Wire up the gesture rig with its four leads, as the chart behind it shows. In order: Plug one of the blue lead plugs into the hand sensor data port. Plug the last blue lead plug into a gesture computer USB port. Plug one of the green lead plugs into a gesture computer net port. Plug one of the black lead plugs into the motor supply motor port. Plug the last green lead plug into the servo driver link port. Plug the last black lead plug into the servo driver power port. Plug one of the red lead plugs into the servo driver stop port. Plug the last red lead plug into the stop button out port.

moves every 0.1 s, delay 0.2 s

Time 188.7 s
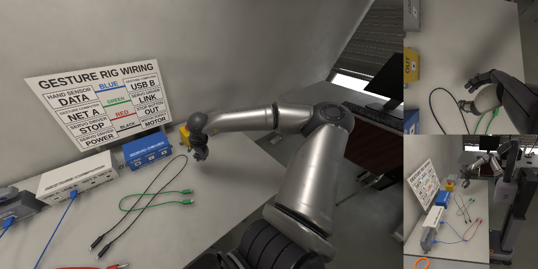C544 R493611338445577532574562476025t512520605i520558605m505558605r492534555e565543308

R484509457485535481500
R484510459482534483500
R485511462481534484500
R486512464478533486500
R487513466477532487500
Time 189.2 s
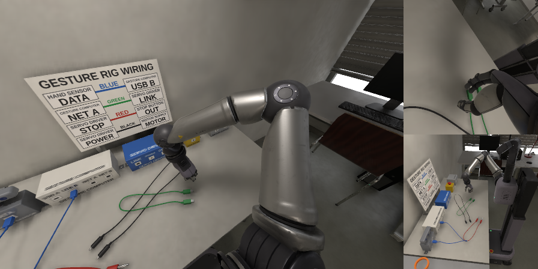C544 R487614320488593535563534430025t512520605i520558605m505558605r492534555e540535312

R488515471476531490500
R490516477477529492500e498537519
R493516484479525495500e508542520
R497514490483520497500e514540517
R499510495489513498500e511527510
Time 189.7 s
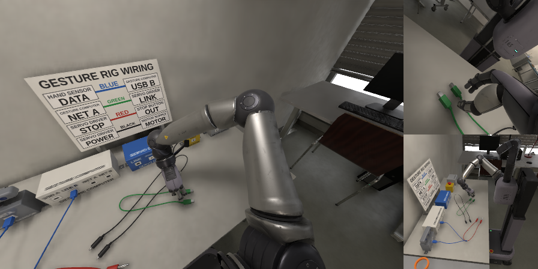C544 R482620306515599502527498404025t512520605i520558605m505558605r492534555e530544318

hold
hold
hold
hold
R505508498500499501500
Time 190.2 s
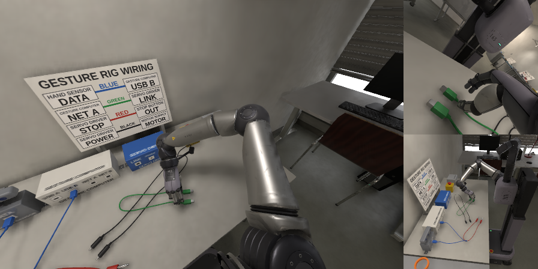C544 R482624303517597483508481402025t512520605i520558605m505558605r492534555e534555322

R511516496500498501500
R513522495
R510521495
R506516496500499500500
R502511497t500504500i500497500m500496500
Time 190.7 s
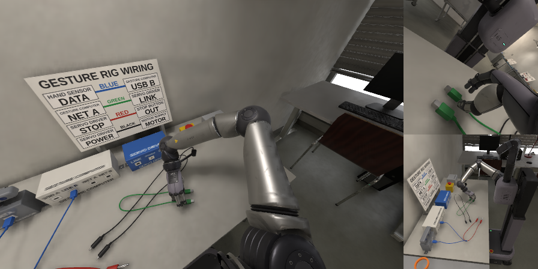C544 R484628302516597483510481402025t512520605i520558605m505558605r492534555e535556322

R501506498
R500504498t500502499i500501500m501500500
Rt501507498i499498500m500498499r500500499
Rt500501500i500498500m500499500r500500501
Rt500505499i500498499m500497499r500500499
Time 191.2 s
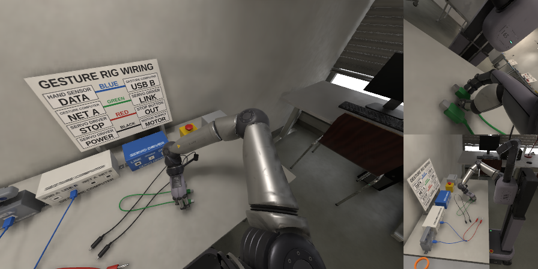C544 R486634301516597483510481402019t512523604i520556605m505555605r492534555e535558323

Rt500499501i500498501m500498501r500500501
Rt500502501i500497501m500496501
Rt500502501
Rt500504500i500494500m500494500
R499498499t500502499i500498499m500498499
